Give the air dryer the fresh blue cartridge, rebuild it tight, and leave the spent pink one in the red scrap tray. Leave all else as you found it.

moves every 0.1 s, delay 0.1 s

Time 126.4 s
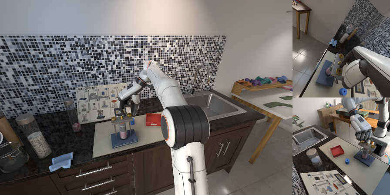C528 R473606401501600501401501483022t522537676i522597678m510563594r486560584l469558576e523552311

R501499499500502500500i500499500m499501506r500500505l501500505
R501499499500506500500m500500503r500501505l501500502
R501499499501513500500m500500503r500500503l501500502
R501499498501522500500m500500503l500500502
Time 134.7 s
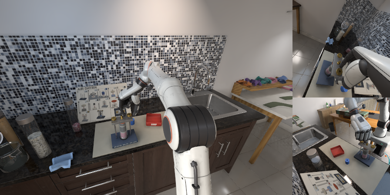C528 R473606401502600500400502501021t521537676i522597678m509562604r486556591l469557582e524550306

R501498498501537500500r500501502
R501498499502537500500l501499501
R501498499503534500500
R501499499502531500500l501500501
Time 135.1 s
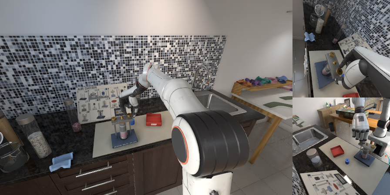C528 R473606401502600498415503553021t521537676i522597678m509561605r486557594l470556584e526543290

R501498498502530500500
R500498499502528500500
R500498499502527499500
R501499499502527499500
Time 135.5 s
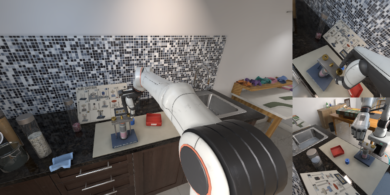C528 R473606402501600498447502585021t521537676i522597678m509561605r486557594l470556585e527541279

R501499499501527499500
R501498499501527499500
R501499499501529499500
R500499499501531499500
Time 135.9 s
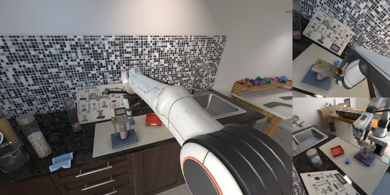C528 R474606402500600498487502599021t521537676i522597678m509561605r486557594l470556585e527540275

R500499499500534498500
R501499499500537498500
R501499500500534498500
R501499500499528499500
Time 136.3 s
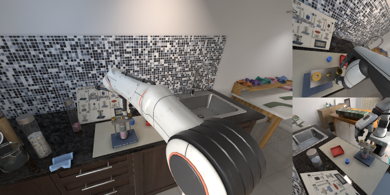C528 R474606401499600499538501592021t521537676i522597678m509561605r486557594l470556585e523541279

R500500500499520499500
R500499499499512498500
R501499499
R501499499500501499500
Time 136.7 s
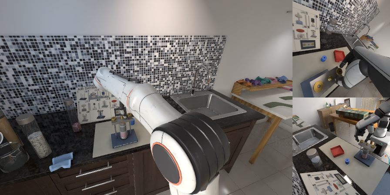C528 R474605401499600499561501579021t521537676i522597678m509561605r486557594l470556585e517543286

hold
hold
Rt500502500i499497500
Rt500504500i499495500
hold
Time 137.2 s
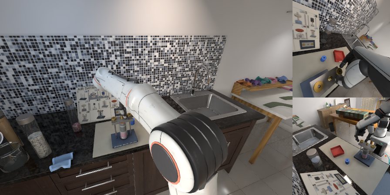C528 R474606401500600499562501579020t521537676i521596678m509561605r486557594l470556585e516543286

Rt500504500i500494500
Rt500503500i501494500
Rt500503500i501494500
Rt500499500i500498499
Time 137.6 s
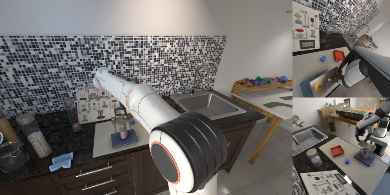C528 R474606401500600499562501579013t521542676i522590679m509562605r486557594l470556585e516543287

Rt501505499i501492498m500500499r500500499l500500499
Rt501512497i502486496m500500495r500500496l500500496
Rt502517495i503482494l501500496
R501499499i502483495m500500495r500500496l501501496
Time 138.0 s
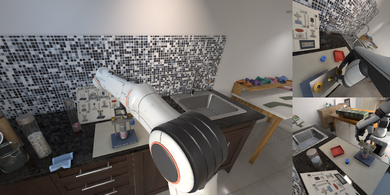C528 R474606401500600499562501579011t522543676i522588678m509562601r486557591l470556582e516543286

R501499499500496500500t501517496i502482495m500500496r500500496l501501496
R501499499500491500500m500500496r500500496
R501499499500483501500m500500496r500501496l500501497
R501499499500476501500m500500496r500501496l500501497
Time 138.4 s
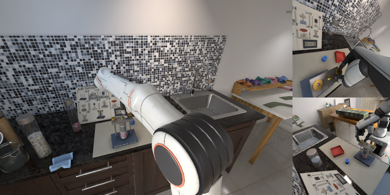C528 R474606402501600498549501587010t522543676i522588678m509562597r486557586l470557578e519542284

R501499499500470501500i503482494m500500496r500501496l500501497
R501499499500467501500m500500496r499501496l500501497
R501500499500466501500m500500496l500501497
R501500499501468501500m500501496r499502498
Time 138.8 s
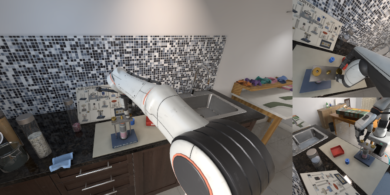C528 R473606402502600497503503600010t522543676i522588678m509562592r486558581l469559574e525540277

R501499498501470502500
R502499499500472502500
R502500499500472502500m500501499r500502498
R501500499500472502500
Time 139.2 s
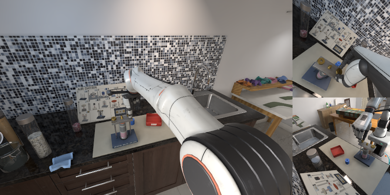C528 R473606402503600499459502591011t522544676i522588678m509563589r486560580l469559573e527540276

R501499499500473501500
R501499499500472501500
R501499499499471502500
R501500500499470502500
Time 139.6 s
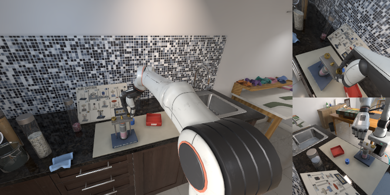C528 R473605401503600500428502569011t522544676i522588678m509564589r486561579l469559572e527541280

R501500499499467501500
R501499499499466501500
R501499500499465501500
R501499499498468500500
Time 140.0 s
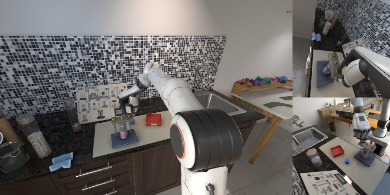C528 R473605401502600502402501519011t522543676i522588678m509564589r486561579l469559572e525546297

R501500499498472500500
R501500499498478500500
R501499499498486500500
R501499499498493500500
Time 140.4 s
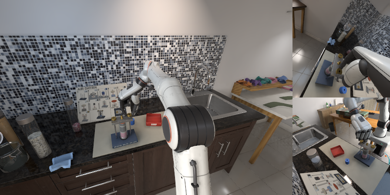C528 R473605401501600502401502487011t522543676i522588678m509564589r486561579l469559572e524550307

R501499499499497500500
hold
hold
hold
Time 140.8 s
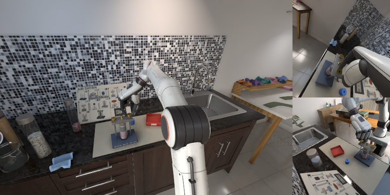C528 R473605401501600501402501483011t522543676i522588678m509564589r486561579l469559572e523552310

Rt501515496i503483495l500501500
Rt500507498i501492498
Rt500499500i499500500l500499500
Ri500501500l500499500
Rt500499500i500501500
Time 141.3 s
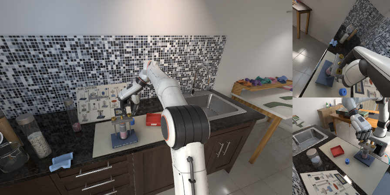C528 R473605401501600501401501483013t522542677i522589679m509564589r486561579l468559572e523552310

Rt500498500i500502500l501500500
Rt500497500i499503500
Rt500494500i500507499m500500503r500499502l501499502
Rt500496500m500498510r500497509l501498507
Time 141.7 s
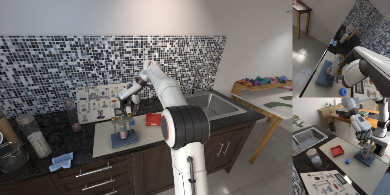C528 R473605401501600501401501483019t521539677i521593678m509564589r486561579l469559572e523552310

Ri500504500m500498507r500498506l501498506
Ri500501500m499499510r500498509l500500506
R501500499500503500500i500499500m499500508r500499507l501499506
R501500499500507500500r500499507l501499506
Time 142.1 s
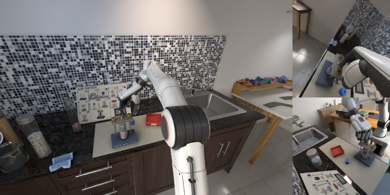C528 R473606401501600501401501485022t521536677i522598678m509562601r486558590l469557580e523552310

R501499499500514500500r500500503
R501498499500523500500m500500502r500500502
R501498499501530500500
R501498499502536500500
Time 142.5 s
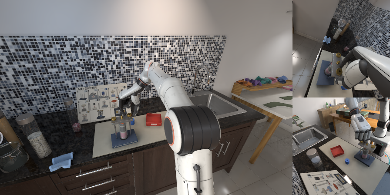C528 R473606401502600499401502517022t521536677i522597678m509562605r486557594l470556584e525547300

R501498498502537500500
R501498498502535500500
R501498499502533500500
R501498499502530500500
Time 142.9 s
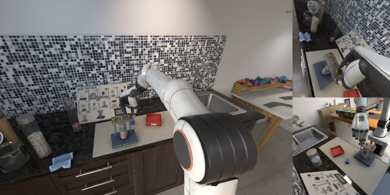C528 R473606401502600498420503560022t521536677i522597678m509562605r486557594l470556584e526542287

R501498499502528500500
R501498499502528499500
R501498499502528499500
R500499498501527499500
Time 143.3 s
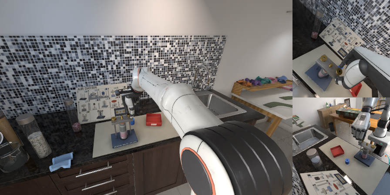C528 R473606402501600498459502591022t521536677i522597678m509562605r486557594l470556584e527540276

R500499498501528499500
R501499499501529499500
R501498500501530499500
R500499500500534498500
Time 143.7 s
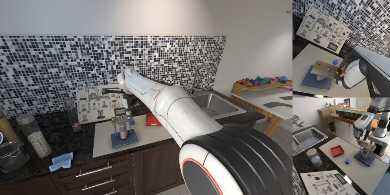C528 R474605402499600498503502600022t521536677i522597678m509562605r486557594l470556584e526540276

R500500499500536498500
R500499499500535498500
R501498500500530499500
R501499500499521499500
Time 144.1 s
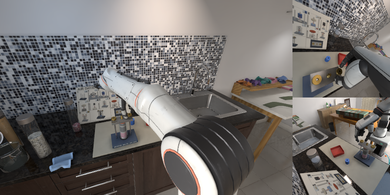C528 R474605402499600499552501585022t521536677i522597678m509562605r486557594l470556584e519542283

R501500499499513498500
hold
R501500499499501499500
hold
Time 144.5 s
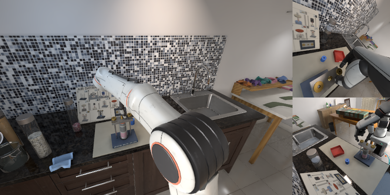C528 R474605401500600498562501579022t521536677i522597678m509562605r486557594l470556584e516543286

R501499500500500500500
hold
Rt500503500i500498500
Rt500505500i500496500
hold
Rt500504500i500495500
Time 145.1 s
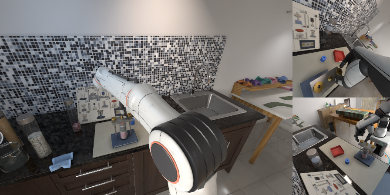C528 R474605402500600498562501579017t521539677i522595678m509562605r486557594l470556584e516543287

Rt500504500i500495500
Rt500504500i500495500
Rt500499500i500495500
Rt500502499i500497499
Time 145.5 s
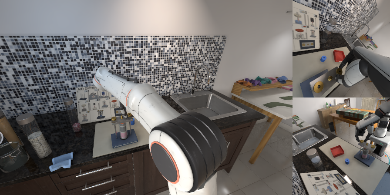C528 R474605401500600498562501579012t522542677i522591678m509562605r486557594l470556584e516543287

Rt501509497i501491497m500500498r500500497l500500498
Rt501517496i501486496m500500495r500500496l501500496
Rt501518495i502484495r500500496
R501498499500496500500m500500495r500500496l501501496
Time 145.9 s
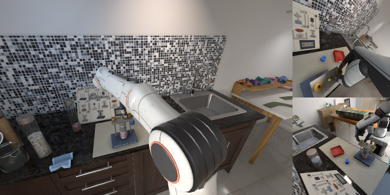C528 R474606401500600498562501579010t521544676i522589678m509562602r486557591l470556582e516543287

R501498499500491500500i503484495m500500496r500500496l501501496
R501499499500484501500m500500496r500500496
R502499499500477501500m500500496r500501496l500501497
R502498499501471501500m500500496r500501496l500501497
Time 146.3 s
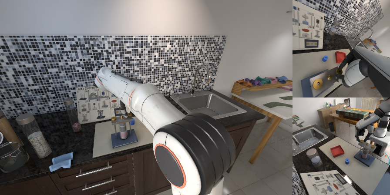C528 R474606402500600498550502587010t521544676i522589678m509562597r486557587l471557578e519542284

R501498499501467501500t503517496m500500496r500501496l500501497
R501498499500466501500m500500496r499501496l500501497
R502498499500467501500m500501496
R502498499501470501500
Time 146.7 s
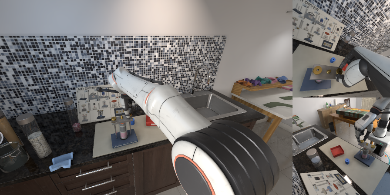C528 R473605401502600497504503600010t521544676i523589678m509562592r486558582l470558574e525540277

R502498499501472502500m500502498r500502498l500501499
R501499500501472502500
R501499500500472502500
R501498500500472502500
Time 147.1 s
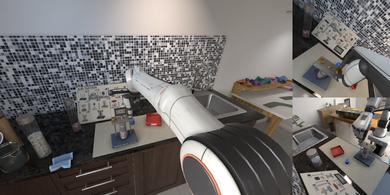C528 R473605401503600499455502589011t522544676i523589678m509564589r486560580l469560572e527540277

R501498500500472502500
R501499500500472501500
R501499500499470501500
R501499499499468501500
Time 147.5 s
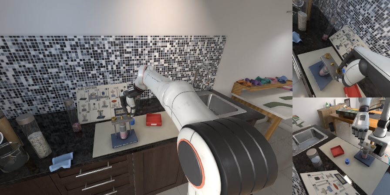C528 R473605401503600500425502566011t522544676i523589678m509564589r486560580l469560572e527541282

R501499500499466501500
R500499500499465501500
R500499500498467501500
R501499499498471501500
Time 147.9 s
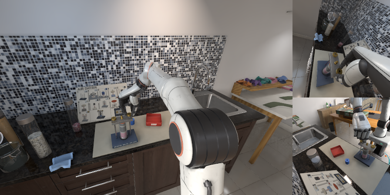C528 R473605401502600502401502514011t522544676i523589678m509564589r486560580l469560572e525547301

R501500499498477500500
R500500499498485500500
R500499499498492500500
hold
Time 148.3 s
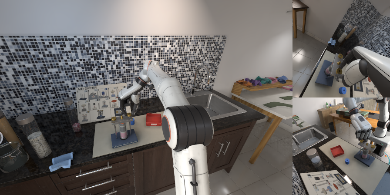C528 R473605401501600502401501484011t522544676i523589678m509564589r486560580l469560572e523552310

hold
hold
hold
R501498499
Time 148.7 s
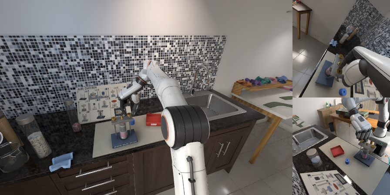C528 R473605401501600501401501483011t522544676i523589678m509564589r486560580l469560572e523552311

R501497499
R501496499
R501495499
R501494499
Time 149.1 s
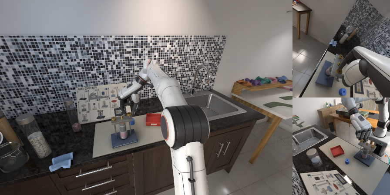C528 R473604401501600501401501483011t522544676i523589678m509564589r486560580l469560572e523552311

R501494499
R500495499
R500495499
R501495499
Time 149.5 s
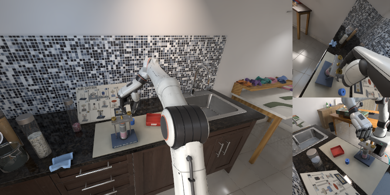C528 R473602401501600501401501483011t522544676i523589678m509564589r486560580l469560572e523553311

hold
hold
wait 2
R500499498
hold
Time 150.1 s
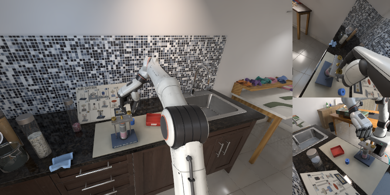C528 R473601401501600501401501483011t522544676i523589678m509564589r486560580l469560572e523553311

hold
hold
R501495499
R502492499500501500500
R505490499500504500500
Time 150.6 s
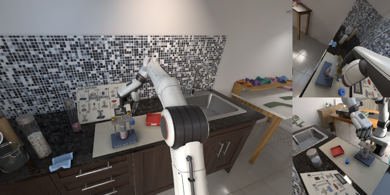C528 R473600401501600501401501483011t522544676i523589678m509564589r486560580l469560572e523553311

R508491499500507500500
R512494499501511500500
R516498499501514500500
R518498499500515500500
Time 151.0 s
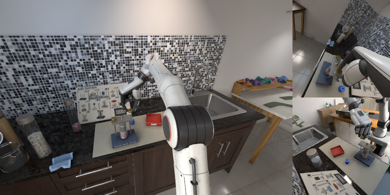C528 R476598401502600501400502493011t522544676i523589678m509564589r486560580l469560572e525550308

R517499499500516500500
R516499500501516500500
R517499499501515500500
R517499499501515500500
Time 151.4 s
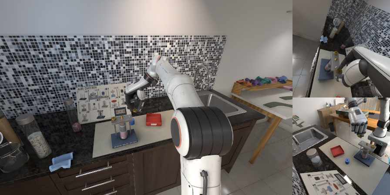C528 R484597401501600500402501520011t522544676i523589678m509564589r486560580l469560572e528545297

R518499499501515500500
R516500498501515500500
R515503498501515499500
R512506498500515499500
